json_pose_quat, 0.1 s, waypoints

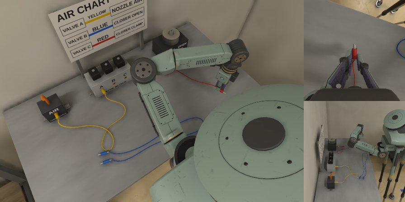R 445 -373 929, 0 0 -100, -28 96 0, 12. Base. Camera 154 214 1779, 41 -28 -87, -56 -83 1
{"arm": {"position": [0.445, -0.373, 0.929], "rotation": [0.001, 0.143, -0.990, 0.002], "gripper": 0.012}, "base": [0.000, 0.000, 0.000]}

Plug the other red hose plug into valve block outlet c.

{"arm": {"position": [0.470, -0.332, 0.941], "rotation": [0.002, -0.062, -0.998, 0.002], "gripper": 0.007}}
